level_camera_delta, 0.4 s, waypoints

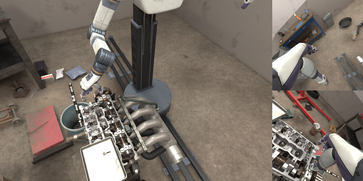R -227 665 573, 0 100 0, -88 0 -48, 50, tips 15 2 125, 16 90 124, 6 44 74, -10 40 66, -21 39 60. L 364 216 507, 0 100 0, -44 0 90, 96, tips 15 12 123, 21 -106 124, 4 -106 125, -13 -107 122, -28 -104 102. Base. Camera 1474, -1 74 68, 100 1 0

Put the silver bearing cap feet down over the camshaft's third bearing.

R500532501500500500479t500512483i501479483m500500500r500500500l500500500 B500500500
